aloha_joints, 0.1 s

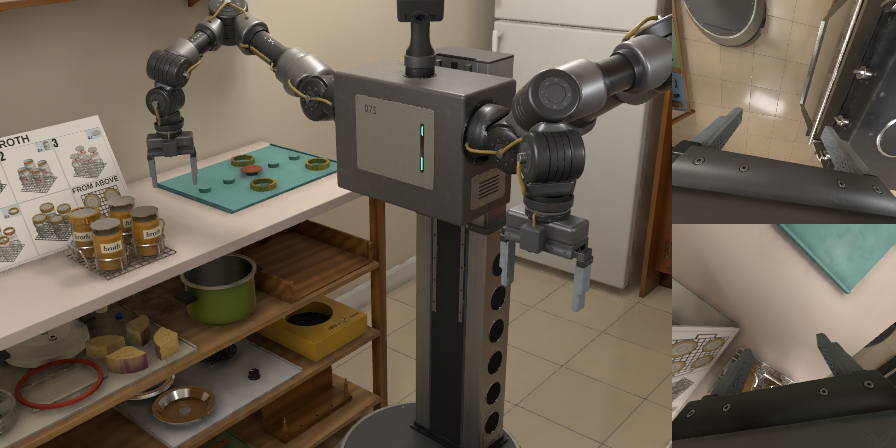R joints 11 114 -25 118 -66 15 60, 298 -591 118, 1 0 -100, -81 59 -1, 87. L joints -10 125 11 117 -72 30 128, 375 510 228, 0 0 -100, 0 100 0, 110. Torso joints 690. Base. Camera 1330 1071 801, -63 -67 -39, -71 70 -4
[-0.171, 2.189, 0.185, 2.035, -1.250, 0.528, 2.235, 1.00, 0.186, 1.997, -0.443, 2.067, -1.155, 0.255, 1.047, 0.79, 0.690, 0.000, 0.000, 0.000]

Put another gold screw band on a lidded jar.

[-0.172, 2.190, 0.186, 2.034, -1.249, 0.527, 2.236, 1.00, 0.296, 2.041, -0.616, 2.127, -1.097, 0.233, 0.760, 0.79, 0.690, 0.000, 0.000, 0.000]
